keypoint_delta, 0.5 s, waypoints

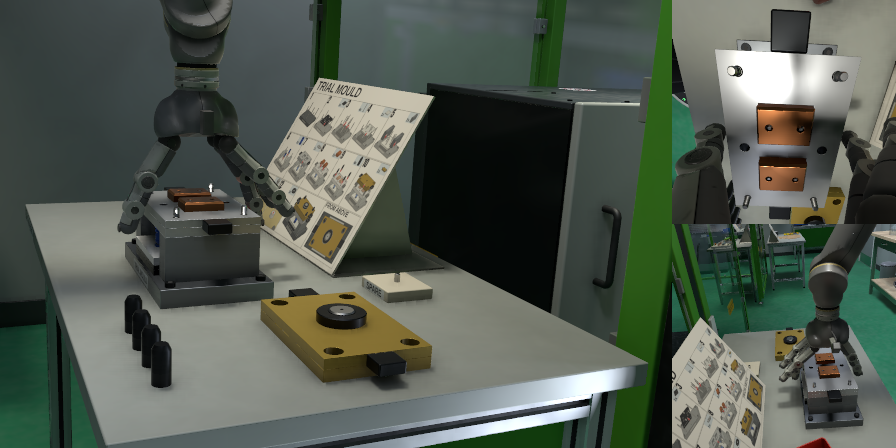R -184 251 1114, 0 100 0, 92 0 40, 152, tips 0 -92 176, 30 124 157, 0 90 178, -30 124 157. Camera 340, 1 22 98, 100 -5 0

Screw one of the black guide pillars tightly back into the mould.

R497420482533499514469499486t500519500i500500500m500476500r500500500
